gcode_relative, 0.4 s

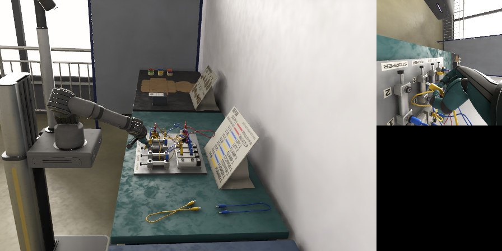R 429 4 128, 55 22 -80, -37 93 0, 1, tips 16 28 90, 15 47 92, 6 37 53. Base. Camera 471 -1400 832, 10 92 -39, 100 -8 6

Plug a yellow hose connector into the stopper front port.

G91 G1 X10.7 Y-0.2 Z-16.9 A5.3 B-13.5 C-3.0 S0.0
M100 (thumb) -1.3 -0.1 0.3
M100 (index) 1.0 -0.8 0.0
